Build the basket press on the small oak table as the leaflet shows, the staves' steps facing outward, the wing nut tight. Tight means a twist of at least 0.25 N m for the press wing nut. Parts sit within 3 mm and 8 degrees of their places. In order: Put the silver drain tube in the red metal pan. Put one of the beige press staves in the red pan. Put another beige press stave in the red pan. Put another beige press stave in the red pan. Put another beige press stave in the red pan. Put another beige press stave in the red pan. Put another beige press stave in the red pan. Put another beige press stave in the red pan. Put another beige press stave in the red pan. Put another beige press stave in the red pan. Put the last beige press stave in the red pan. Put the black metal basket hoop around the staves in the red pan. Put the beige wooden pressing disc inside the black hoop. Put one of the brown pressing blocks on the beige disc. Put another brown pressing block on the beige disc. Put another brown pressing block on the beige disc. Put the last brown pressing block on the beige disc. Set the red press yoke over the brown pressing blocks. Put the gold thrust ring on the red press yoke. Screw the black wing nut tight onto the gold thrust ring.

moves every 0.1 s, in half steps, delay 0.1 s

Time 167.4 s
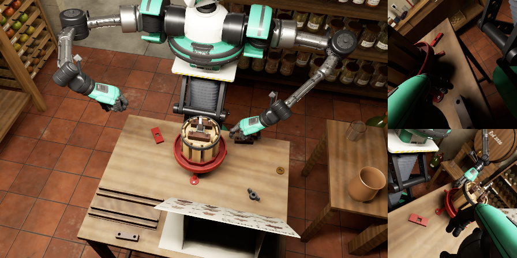C554 R427719436500600501599500513031t515524625i524570626m507570625r490540566l479539560e388682508 L554772443500600499600500492096t515510624i524396625m507396626r490460566l479461560e637692489

hold
hold
R502498500500500500500
L500502502t500498501i500505501m499502500
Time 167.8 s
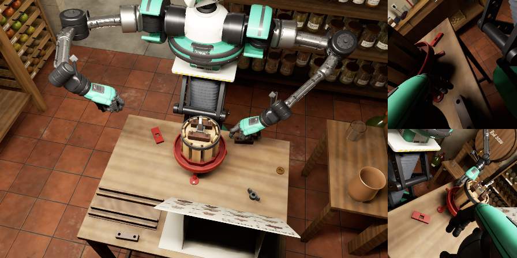C554 R425719436500600501599500514031t515524625i524570626m507570625r490540566l479539560e388682509 L555772443500600499600500492096t515510624i524396625m507396626r490460566l479461560e637692489

L500514502t500492501i500511501m499507500
R500500500 L498528502t500488501i500513501m500511500
L498534500t500488501i500511500m500511500
L500532502500498500500t500492500i500503500m500510500
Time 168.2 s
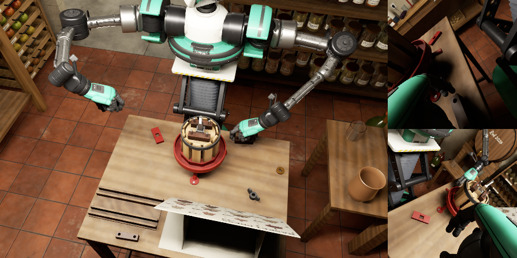C554 R425719436500600501599500514031t515524625i524570626m507570625r490540566l479539560e388682509 L554776443500600499600500492081t515502625i524408626m506404626r490460566l479461560e637692488

L500520502t500499499i500498500m500505500
Lt501505499i500501500m500500499
Lt501497502i499505500m500503499r500500498l500499498
Lt501487503i499508500m500506499r500500497l501500497
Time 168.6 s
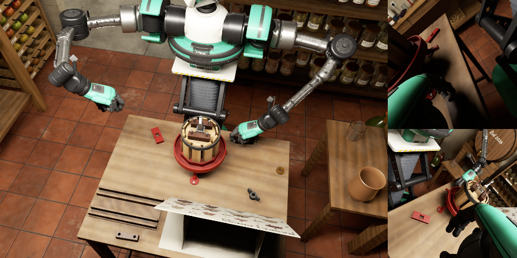C554 R425719436500600501599500514031t515524625i524570626m507570625r490540566l479539560e388682509 L554780443500600499600500493080t515503625i524408626m506408625r490460566l479461560e636693486

Lt500483502i499510500m500510500l501499497
Lr500500497l501499497
L500500500r500500497
Ll500500498
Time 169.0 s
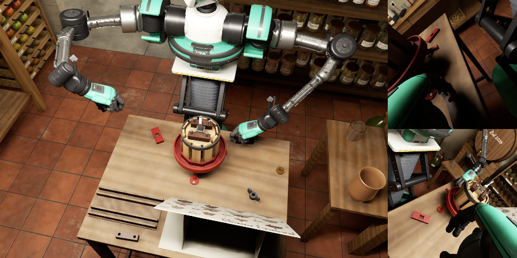C554 R425719436500600501599500514031t515524625i524570626m507570625r490540566l479539560e388682509 L554780444500600499600500493076t515501626i523410625m506410625r490460562l479460556e636693486

Lm500508499r500500497l500500498
Ll500500498
L500498500
L500490500r500499498l500499498
L500478498502502498500
L494454497502504498500
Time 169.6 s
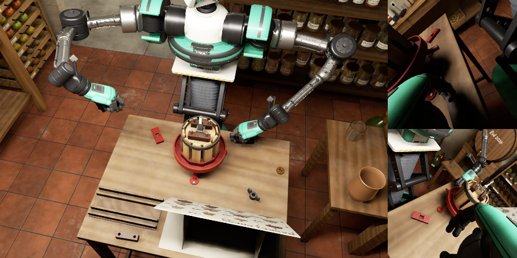C554 R425719436500600501599500514031t515524625i524570626m507570625r490540566l479539560e388682509 L554779444500600499600500493076t515501626i523411625m506411625r490460559l479460553e636693486

L485430493500508500500i500509500r500499499l500499499
L467404490500520500500
L452390487500534500500
L438384485500546500500r499499499
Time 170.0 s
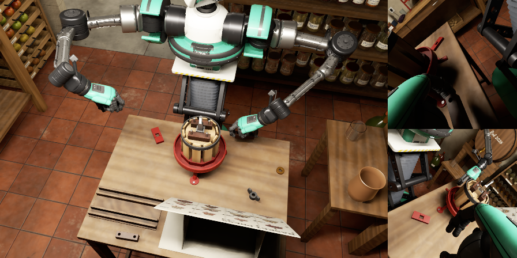C554 R425719436500600501599500514031t515524625i524570626m507570625r490540566l479539560e388682509 L551765442500600500599500486076t515502626i524411625m506411625r490459557l478458551e637692486

L432386484502554500500e459480401
L428386483502560500500e443470390
L430386481500564500500
L432390482502564500500
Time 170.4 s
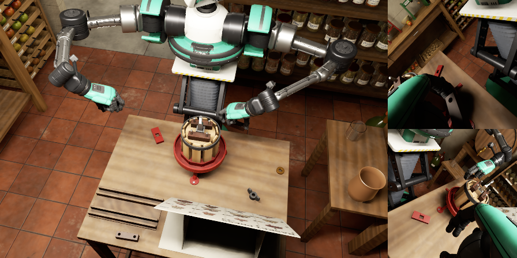C554 R425719436500600501599500514031t515524625i524570626m507570625r490540566l479539560e388682509 L538741439500600499587500451076t515502626i524411625m506411625r490458556l478458551e629688468

L432392482502566500500
L432398482500566500500
L428406481500566500500
L422420480500566500500e372460434
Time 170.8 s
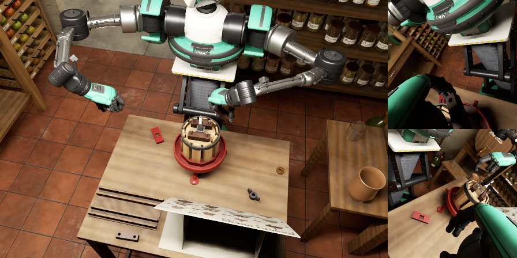C554 R425719436500600501599500514031t515524625i524570626m507570625r490540566l479539560e388682509 L524719436500600500555500417076t515502626i524411625m506411625r490458556l478458551e609681448

L418436479500566500500e361462448
L415458478500564500500e357470462
L419486477500564500500e360486475
L436528470498558500500
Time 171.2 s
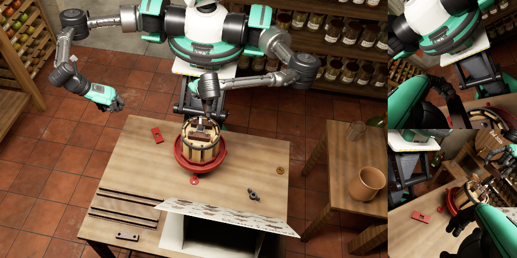C554 R425719436500600501599500514031t515524625i524570626m507570625r490540566l479539560e388682509 L507705431499600501511501401076t515502626i524411625m506411625r490458556l478458551e582673436

L459566466498546500500
L485574473500526500500
L501558486
L507532495498502500500
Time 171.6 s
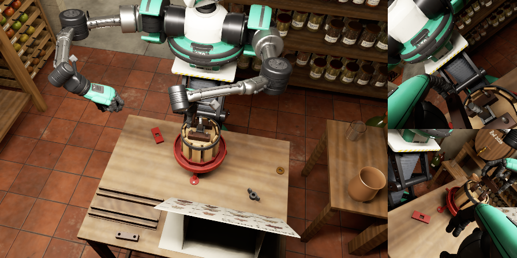C554 R425719436500600501599500514031t515524625i524570626m507570625r490540566l479539560e388682509 L497714426500600502478501402076t515502626i524411625m506411625r490458556l478458551e564677434

L504512499
hold
hold
hold
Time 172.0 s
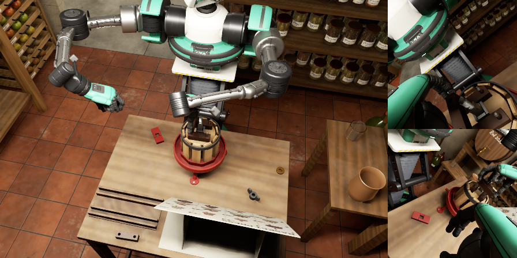C554 R425719436500600501599500514031t515524625i524570626m507570625r490540566l479539560e388682509 L498718425500600501477501403076t515502626i524411625m506411625r490458556l478458551e564679433

L500502502500496502500t501485501m499508499r500499499
L501502504499494504500
L501504504500494502500
L501506504500496502500
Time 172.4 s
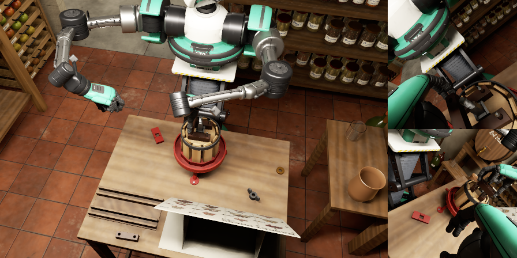C554 R425719436500600501599500514031t515524625i524570626m507570625r490540566l479539560e388682509 L498719425499600500479500402076t515502625i524411625m506411625r490457556l478458551e565680433

L500510502e506496501
L500510500e504498501
L500508500
L500510500
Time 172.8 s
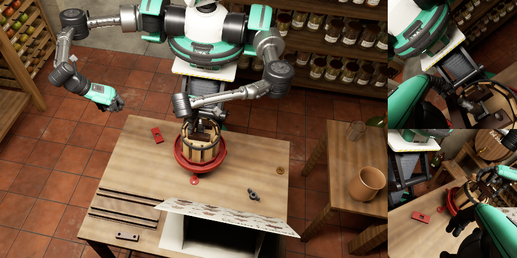C554 R425719436500600501599500514031t515524625i524570626m507570625r490540566l479539560e388682509 L498721425498600500481500402076t515502625i524411625m506411625r490457556l478458551e566679433

L500510500
L500510500
L500510500
L500510500
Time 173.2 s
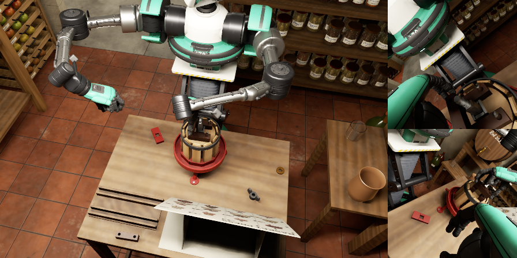C554 R425719436500600501599500514031t515524625i524570626m507570625r490540566l479539560e388682509 L498723426498600500481500402076t515502625i524411625m506411625r490457556l478458551e567681433

L500510500
L500510500
L500510500
L500510500
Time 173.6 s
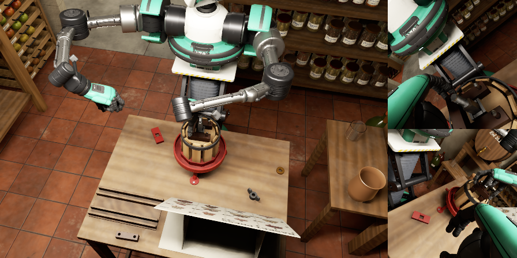C554 R425719436500600501599500514031t515524625i524570626m507570625r490540566l479539560e388682509 L498725425498600500481500402076t515502625i524411625m506411625r490457556l478458551e567682433

hold
hold
L500498500
hold
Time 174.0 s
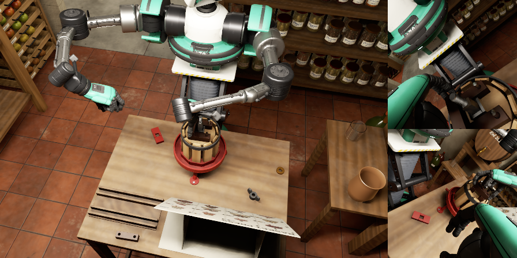C554 R425719436500600501599500514031t515524625i524570626m507570625r490540566l479539560e388682509 L498726426498600500481500402076t515502625i524411625m506412625r490457556l478458551e567682433

L500500500
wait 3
Lt500492501i500504500m500503500
L500498500t500501500i500501500m500501500
Li500499500m500499500
L500496500t500501500i500498500m500498500
L502482500t500501500i500498500m500498500
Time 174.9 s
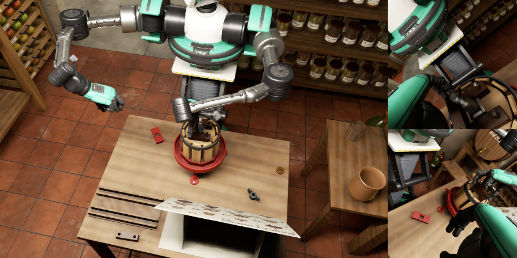C554 R425719436500600501599500514031t515524625i524570626m507570625r490540566l479539560e388682509 L498725426498600500481500402079t516504625i524410625m506410625r490457556l478458551e567682433

L504468499500496500500t500502500i500497500m500497500
L524462492500482500500t500503499i500496500m500496500r500501501l500500501
L548466484500466500500i500492500m500492500r500502504l500502504
L573474479500454500500t500501500l500501503e588492510
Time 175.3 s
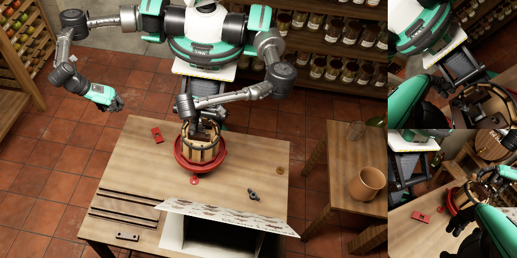C554 R425719436500600501599500514031t515524625i524570626m507570625r490540566l479539560e388682509 L501719424498600500489500401085t515506625i524406625m506406625r490458556l478458551e569681433

L586482475500446498500t500499500r500501507l501502505e600494518
L588490473502444498500r500501505l500500503e603496527
L586496473502442500500r500501504l500500503
L586500473500442500500r500500502l500500502
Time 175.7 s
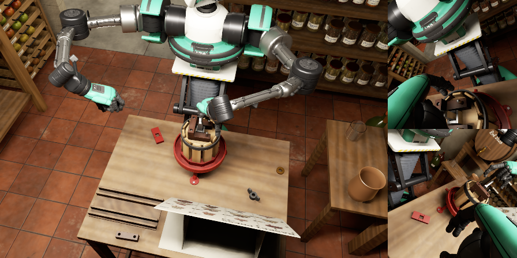C554 R425719436500600501599500514031t515524625i524570626m507570625r490540566l479539560e388682509 L518716419499600500527500404090t516506625i524400625m506401625r490460563l478460557e589679437

L589502471500442498500r500500502
L591502472500444498500
L595502471500444498500l501500501e577502555
L597502471500448500500
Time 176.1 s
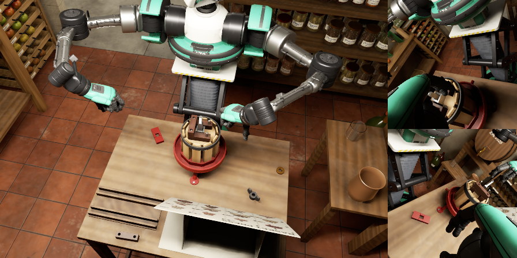C554 R425719436500600501599500514031t515524625i524570626m507570625r490540566l479539560e388682509 L537717413499600499564500423090t515505624i524400625m506401625r490460566l478460558e608682446

L593500470500454500500
L573504479502468500500l500501501
L548500484500482500500
L524500492500492498500
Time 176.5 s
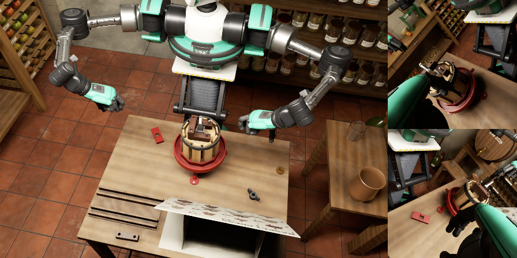C554 R425719436500600501599500514031t515524625i524570626m507570625r490540566l479539560e388682509 L554717408499600500583501445090t515506624i524400625m506401625r490460566l478461559e620683457

hold
hold
hold
hold
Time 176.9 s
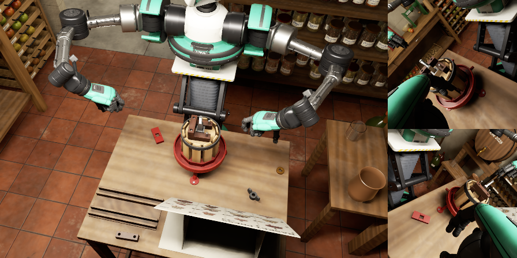C554 R425719436500600501599500514031t515524625i524570626m507570625r490540566l479539560e388682509 L556717407500600500585500447090t515506624i524400625m506401625r490460566l478461560e621683458

B505503500
B514508500
B524514500
B529517500
B530518500
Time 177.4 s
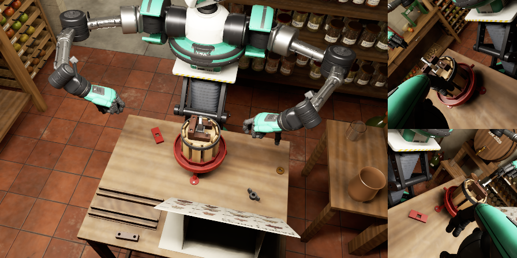C554 R426718431500600501599500514031t515524625i524570626m507570625r490540566l479539560e390682503 L557716403500600499585499447090t515505624i524400625m506401625r490460566l478461560e623683453

B527516500
B520511500
L496494509 B510505500
hold
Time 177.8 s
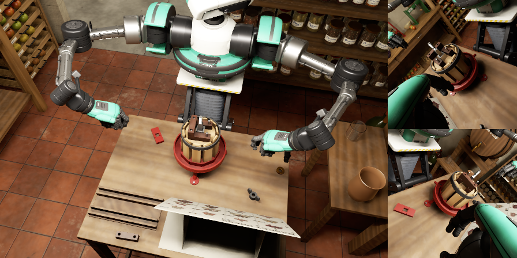C554 R431719417500600502599500514031t515524625i524570626m507570625r490540566l479539560e394682491 L562718388500600500585500447090t515506624i524400625m506401625r490460566l478461560e627683440

hold
hold
hold
hold
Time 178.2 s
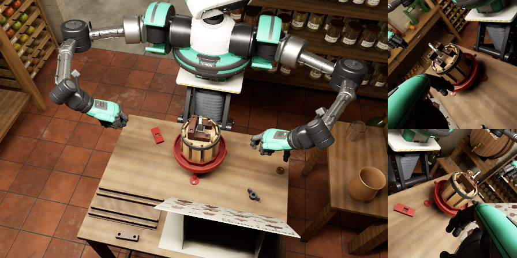C554 R431719418500600501599500514031t515524625i524570626m507570625r490540566l479539560e394682490 L562717389500600500585500447090t515506624i524400625m506401625r490460566l478461560e627683440

hold
hold
hold
hold
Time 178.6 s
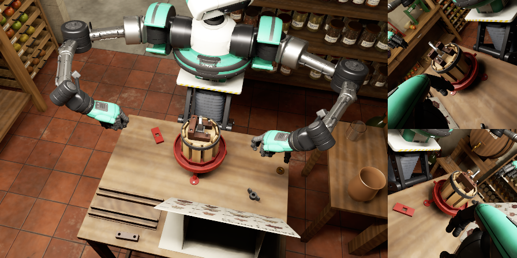C554 R431719417500600501599500514031t515524625i524570626m507570625r490540566l479539560e394682490 L562717388500600500585500447090t515506624i524400625m506401625r490460566l478461560e627683440

hold
R500504488500510500500t500496500i500504500m500503500
R501512474500522500500t500495500i500505500m500505500
R503530450500536500500i500505500
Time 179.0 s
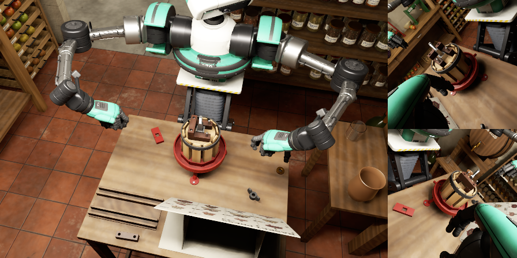C554 R431719416500600501599500511032t515523625i524570626m507571625r490540566l479539560e394682490 L562717388500600500585500447090t515506624i524400625m506401625r490460566l478461560e627683440

R503546427500548500500
R504556413500556500500
R504558411498560502500
R506556414498562502500e511504475
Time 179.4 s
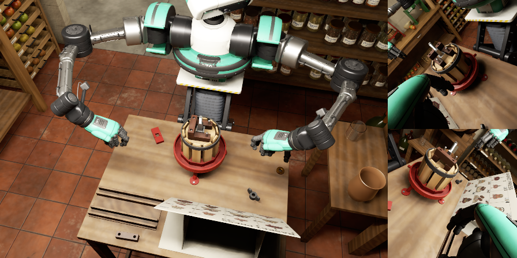C554 R432728403500600502598500480041t515519625i524575626m507575625r490540566l479539560e395684485 L562717389500600500585500447090t515506624i524400625m506401625r490460566l478461560e627683440

R505554418498562502500e511504474
R505552418496562501500e514502468
R503558417498562500500
R504550413496560499500
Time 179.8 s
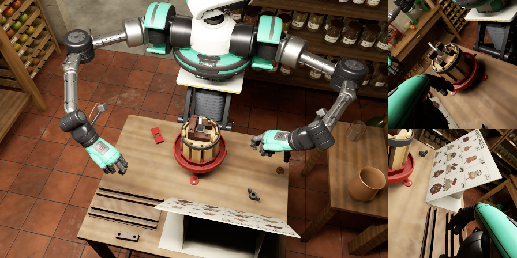C554 R433740386500600503580502440041t515519625i524575626m507575625r490540566l479539560e398686479 L562718389500600500585500447090t515505624i524400625m506401625r490460566l478461560e627683440

R503558415498560502500
R505558416498562502500
R505558416498562502500e543500441
R505560416498562502500e555500433
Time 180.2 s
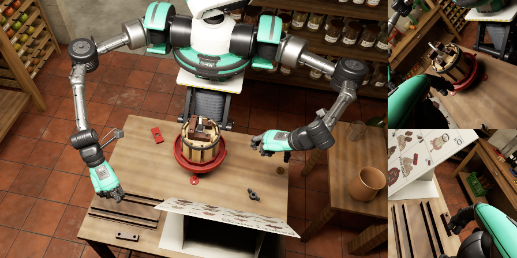C554 R434751368500600502547502412041t515519625i524575626m507575625r490540566l479539560e404687468 L562717388500600500585500447090t515506624i524400625m506401625r490460566l478461560e627683440

R504562413497560504500e571508425
R504566413497558504500e588520420
R504568420498552502500
R504558442498540502500
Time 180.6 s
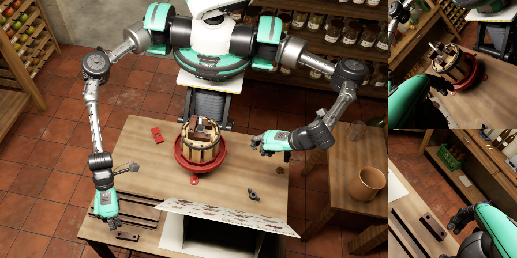C554 R435765350500600502507502400041t515519625i524575626m507575625r490540566l479539560e419689453 L562717388500600500585500447090t515506624i524400625m506401625r490460566l478461560e627683440

R502542466497528504500
R499520486497514504500
R499506496498506502500
hold
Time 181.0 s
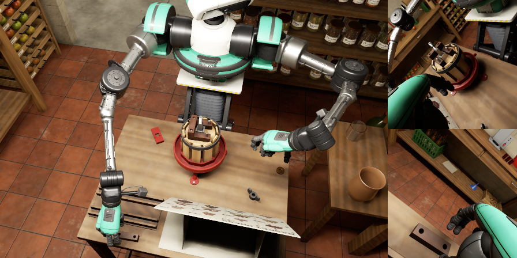C554 R436774342500600501486501401041t515519625i524575626m507575625r490540566l479539560e432697446 L562717388500600500585500447090t515506624i524400625m506401625r490460566l478461560e627683440

hold
hold
hold
R498516502t500508500i500494500m499494500
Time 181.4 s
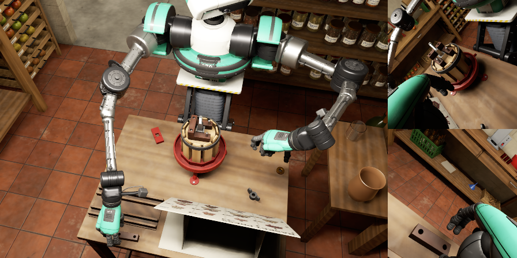C554 R435774342499600501485501401041t515519625i524575626m507575625r490540566l479539560e432697446 L562717388500600500585500447090t515506624i524400625m506401625r490460566l478461560e627683440

R496530501t500513500i500488500m499489500
R495538503t500514500i500487500m500488500
R498532502t500508500i500489500m500488500
R498518502t500504498i500497499m500498499
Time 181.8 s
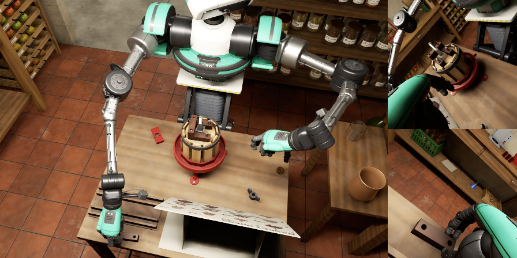C554 R435780342499600501485501401019t515530625i524564626m506565626r490540566l479539560e433700445 L562717388500600500585500447090t515506624i524400625m506401625r490460566l478461560e627683440

R500508502t501511496i499496498m500497498r500500497l500500498
Rt502518494i499494497m500496497
Rm500494497r500500497l501500497
Ri499492497m499493497r500500497l501501497
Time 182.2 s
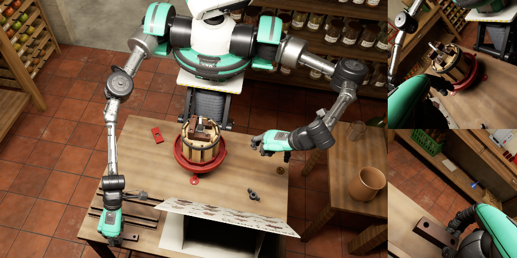C554 R435781343499600501485501401017t515532624i524564625m507564625r490540563l479539558e434702445 L562717389500600500585500447090t515506624i524400625m506401625r490460566l478461560e627683440

Rt502516495r500500497
Rr500500497l500500498
Rr500500497l500500498
hold
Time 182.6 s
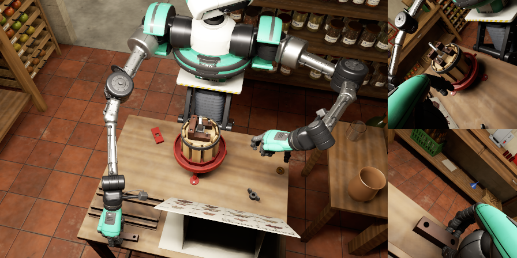C554 R435781343499600501485501401017t515532624i524564625m506564625r490540560l479540555e434702445 L562717388500600500585500447090t515506624i524400625m506401625r490460566l478461560e627683440

Rr500501497l500501498
R500498500
R500488500498502500500
R502476502498500500500r499501499l500501499
R508458514500494500500
